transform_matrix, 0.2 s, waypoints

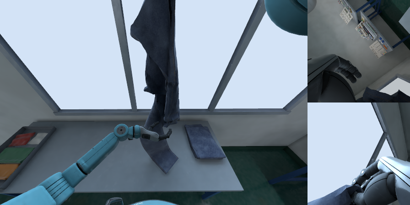R 532 -32 1101, 71 -35 -60, 40 -50 77, 0, tips 15 40 124, 24 53 125, 4 52 124. L 445 -52 538, 72 -68 -16, 69 73 0, 68, tips 15 -5 124, 21 -88 125, 4 -88 125. Base. Head 0 40. Camera 95 1 1015, 77 0 -64, 0 -100 0
right matrix: 0.575 0.400 0.714 0.532 0.789 -0.503 -0.353 -0.032 0.218 0.766 -0.605 1.101; gripper: 0.000; thumb: 0.015 0.040 0.124; index: 0.024 0.053 0.125; middle: 0.004 0.052 0.124
left matrix: -0.119 0.688 0.716 0.445 0.112 0.725 -0.679 -0.052 -0.987 -0.001 -0.163 0.538; gripper: 0.068; thumb: 0.015 -0.005 0.124; index: 0.021 -0.088 0.125; middle: 0.004 -0.088 0.125
base: 0.000 0.000 0.000
head: 0.000 0.699

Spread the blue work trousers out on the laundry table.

right matrix: 0.573 0.400 0.715 0.531 0.790 -0.503 -0.351 -0.032 0.219 0.766 -0.604 1.103; thumb: 0.018 0.066 0.112; index: 0.020 0.038 0.117; middle: 0.005 0.045 0.120
left matrix: -0.116 0.649 0.752 0.459 0.097 0.760 -0.642 -0.069 -0.988 -0.002 -0.151 0.540; gripper: 0.063; thumb: 0.015 -0.007 0.124; index: 0.021 -0.086 0.125; middle: 0.004 -0.087 0.125
